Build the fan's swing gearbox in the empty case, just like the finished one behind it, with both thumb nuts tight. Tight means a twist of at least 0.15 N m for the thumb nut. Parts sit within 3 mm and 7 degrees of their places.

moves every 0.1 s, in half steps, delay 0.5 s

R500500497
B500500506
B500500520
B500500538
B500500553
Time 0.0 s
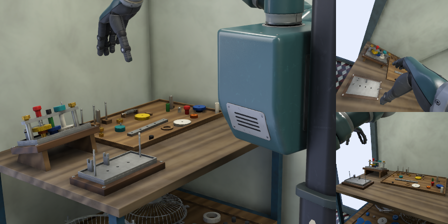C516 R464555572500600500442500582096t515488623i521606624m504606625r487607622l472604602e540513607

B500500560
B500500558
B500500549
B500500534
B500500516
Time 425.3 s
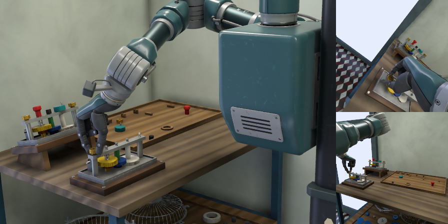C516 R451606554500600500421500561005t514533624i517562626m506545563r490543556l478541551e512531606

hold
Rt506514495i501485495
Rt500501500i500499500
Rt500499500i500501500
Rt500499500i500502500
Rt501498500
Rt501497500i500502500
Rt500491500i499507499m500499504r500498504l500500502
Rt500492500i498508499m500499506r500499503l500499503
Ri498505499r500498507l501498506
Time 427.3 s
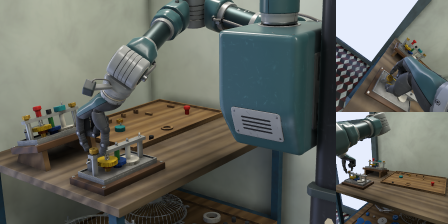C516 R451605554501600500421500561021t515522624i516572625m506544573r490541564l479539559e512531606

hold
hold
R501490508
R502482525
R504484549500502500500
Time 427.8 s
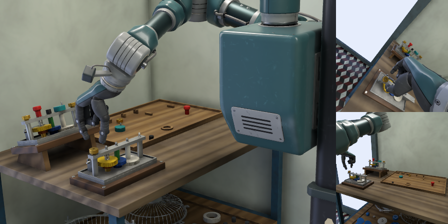C516 R451599554500600500421500561021t515522624i516572625m506544574r490541566l478539560e514527606

R506492572500504500500
R505496582500506500500
R506494583500508500500
R506494580500508500500
R506494580501508501500
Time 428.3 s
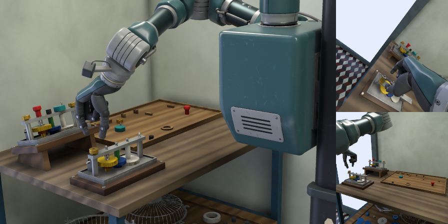C516 R451596558500600500421500561021t515522624i516572625m506544574r490541566l478539560e516526608

R505494579501508501500
R505496579500508500500
R509500580500508500500
R513504581500508500500e547506523
R521508582500508500500
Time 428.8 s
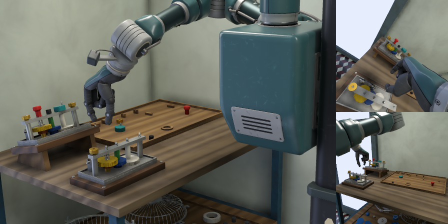C516 R453595581501600500425501566021t515522624i516572625m506544574r490541566l478539560e529527619

R526510579500508500500
R527510578501508501500
R525508578501508501500
R522510578501508499500
R519514578500508500500
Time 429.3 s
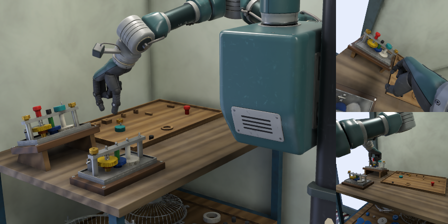C516 R455595604500600499430501572021t515522624i516572625m506544574r490541566l478539560e542529626

R508516582500508500500
R497518585501508501500
R489520581501508501500e496512502
R488522577500508500500
R488520577501508501500
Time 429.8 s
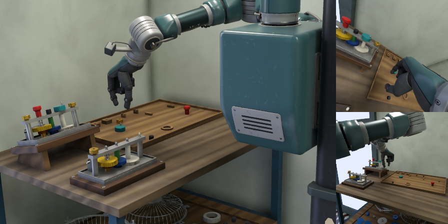C516 R462598626500600499436501577021t515522624i516572625m506544574r490541566l478539560e556532631

R489522579501508501500
R488520577501508501500
R485520575501506501500
R483524565501504501500
R485530553
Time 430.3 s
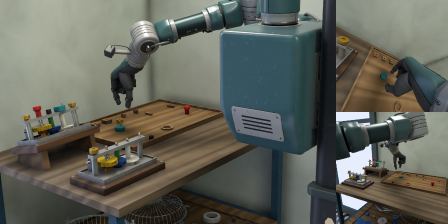C516 R461604649500600499442501581021t515522624i516572625m506544574r490541566l478539560e558536633

R488532538
R493532523
R496526510
R499520504
R500510500
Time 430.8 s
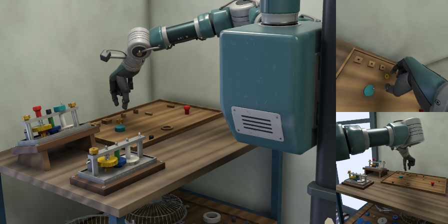C516 R457611669500600499446501584021t515522624i516572625m506544574r490541566l478539560e551542632

hold
hold
hold
hold
hold
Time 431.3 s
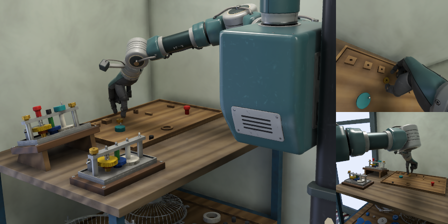C516 R455618675499600499446500584021t515522624i516572625m506544574r490541566l478539560e547548631

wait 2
R503500497
R501504496
R501510496
R500512494
R502510494
R502510494
R502510494
R501510496
R500508497
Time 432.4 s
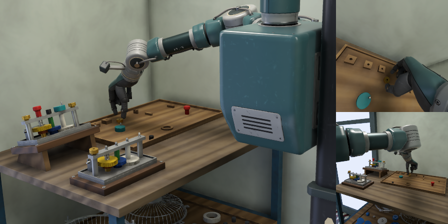C516 R455619674499600500446500584021t515522624i516572625m506544574r490541566l478539560e547549631

R500506497
hold
hold
hold
Rt500505500i499495500
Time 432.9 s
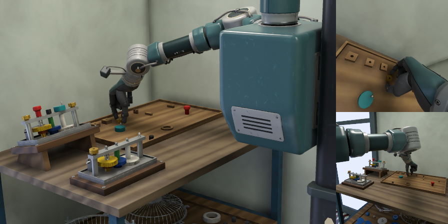C516 R456623674499600500446500584021t515522624i516572625m506544574r490541566l478539560e547550631

hold
Ri500495500
Rt500504500i500494500
Rt500503500i501494500
Rt500504500i501494500
Rt500504500i501493500
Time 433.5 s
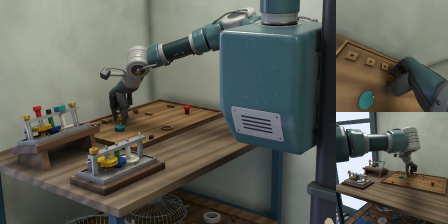C516 R455624674499600500446500584018t515524624i515570626m506544574r490541566l478539560e547551631

Rt500501500i500498499
Rt500503499i500494498l500500499
Rt501506498i501492497m500500497r500500497l500500497
Rt501507498l501500497
Rt500508498m500500497r500500497
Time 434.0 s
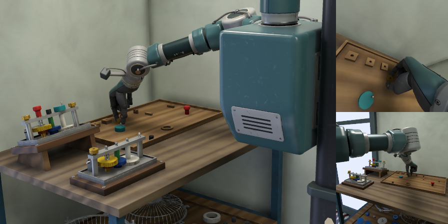C516 R456624674499600500446500584009t515529624i516563626m506544574r490541566l478539560e547551631

Rm500500497r500500497l501501498
Rm500500497l500500498
Rt501507498m500500497r500500497l500500498
Rm500500497r500500497l500500498
hold
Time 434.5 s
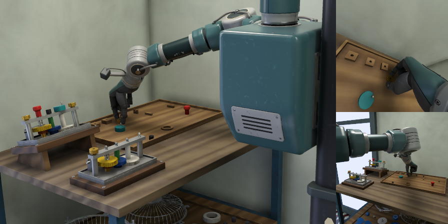C516 R456624674499600500446500584008t515530624i516561625m506544572r490541563l479539557e547551631

Rm500500497r500501498l500501498
hold
hold
R501490496r499501499
R501480496
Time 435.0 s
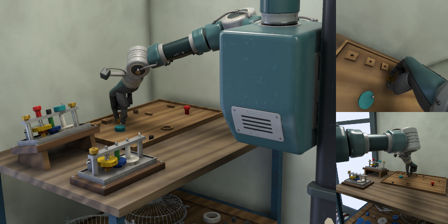C516 R456624674499600500446500584008t515530624i516561625m507544567r490540559l479540554e547551631

R501470496
R502462494
R505456486
R507452474501498499500
R511456454501492499500
R515464438499488499500
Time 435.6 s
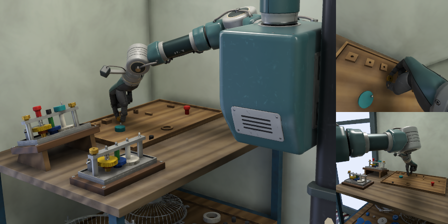C516 R456621674499600500446500584008t515530624i516561625m507544565r490542557l478541552e547550631

R517472427499486499500e530476505
R515474423500486500500
R518474420500486500500
R522474418499486499500
R523470419499486499500
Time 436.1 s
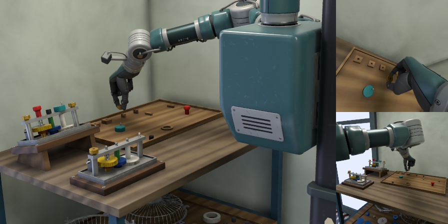C516 R458610667500600500443500582008t515530624i516561625m507544565r490542557l478541552e552543632

R522472418500486500500
R520476417500486500500t502507498
R522482415499486499500e513484498
R519486415499486499500
R518490417500486500500
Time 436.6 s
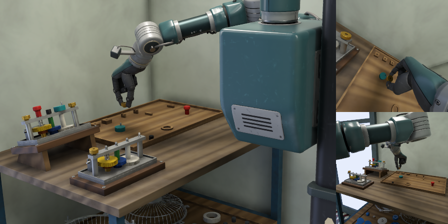C516 R463603646500600500433500574008t515530624i516561625m507544565r490542557l478541552e561538633

R518492420500486500500
R518492420499486499500
R516492415500486497500
R515494414500486500500e484486494
R519494415500486500500
